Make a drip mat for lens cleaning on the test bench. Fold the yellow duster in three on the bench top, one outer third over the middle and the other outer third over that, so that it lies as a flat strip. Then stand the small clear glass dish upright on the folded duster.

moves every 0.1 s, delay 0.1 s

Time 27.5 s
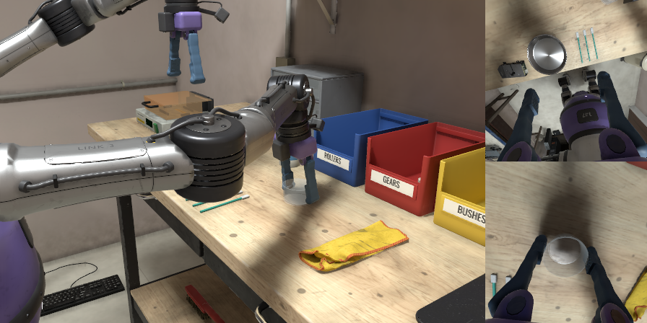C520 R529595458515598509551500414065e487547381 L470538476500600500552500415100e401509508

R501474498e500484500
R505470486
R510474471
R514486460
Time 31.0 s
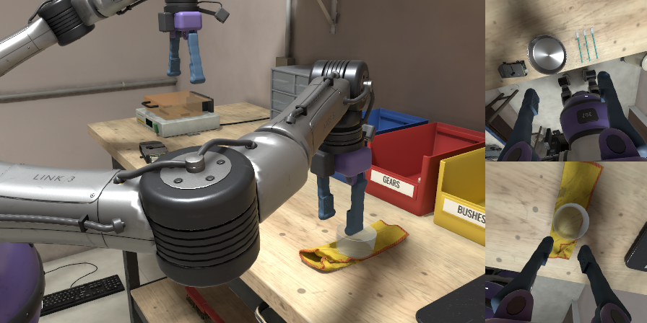C520 R534582400508600504553500415043e488543331 L470538476500600500552500414100e401509508

R491524494496499506500e499505498
R496526498e500507499
R499523500
R500517500
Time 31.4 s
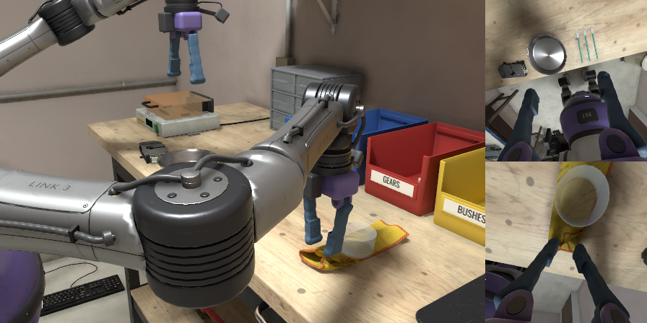C520 R529592397500600500554500416026e487545329 L470538476500600500552500415100e401509508

R500511500
hold
hold
hold
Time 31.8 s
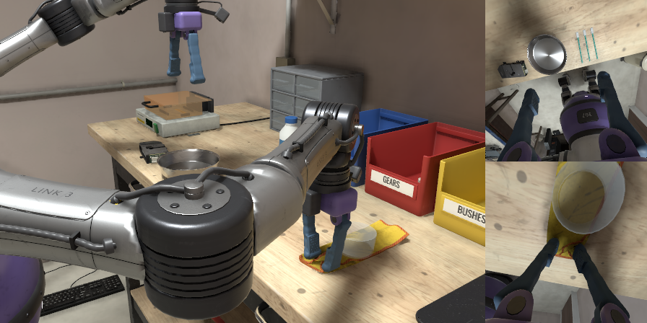C520 R529597397500600500554500416026e487547329 L470538476500600500552500415100e401509508

R500479500
R498459499500500500520
R490451497
R483452494500500500540
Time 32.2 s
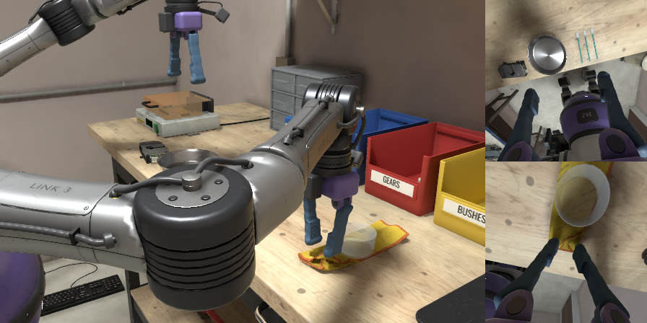C520 R529588397500600500554500416027e487544329 L470538476500600500552500414100e401509508

R481458492500500500540e496483491
R481468493500500500528
R488482496
R496495499
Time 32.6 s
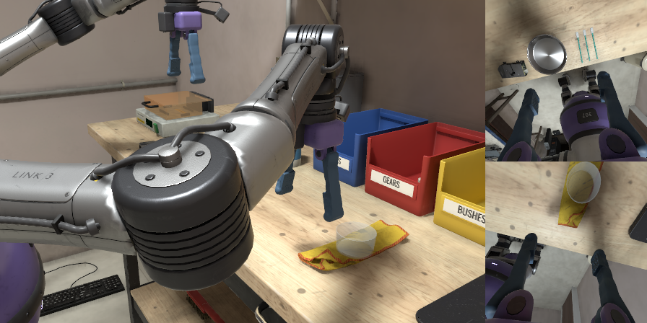C520 R520569394501600500554500416095e486538325 L470537476500600500552500414100e401508508

hold
hold
hold
R500500500
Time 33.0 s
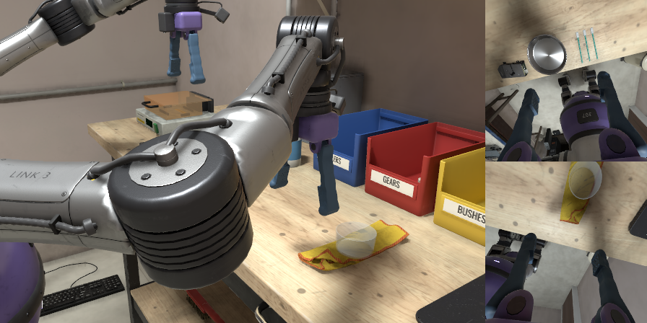C520 R519568394501600500554500416095e486537325 L470538476500600500552500414100e401508508

hold
hold
hold
hold
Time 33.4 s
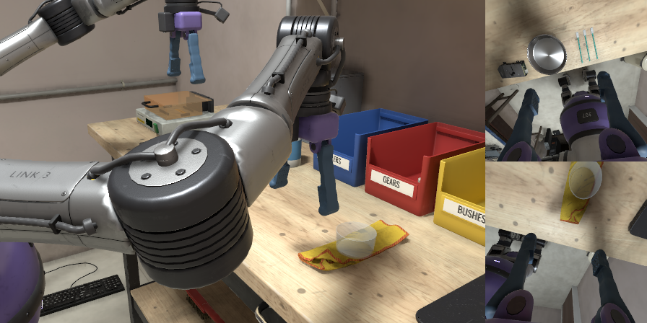C520 R519568394500600500554500416095e486537325 L470538476500600500552500414100e401508508

hold
hold
hold
hold
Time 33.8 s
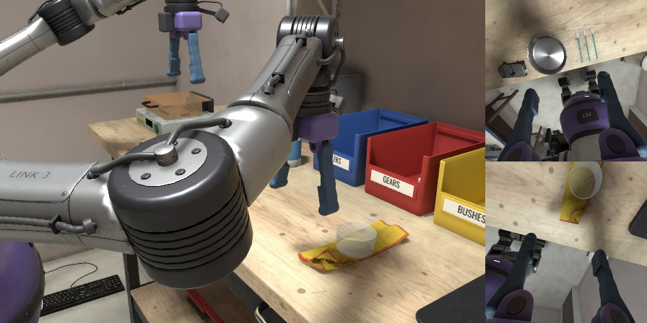C520 R519568394500600500554500416095e486537325 L470538476500600500552500414100e401508508

done
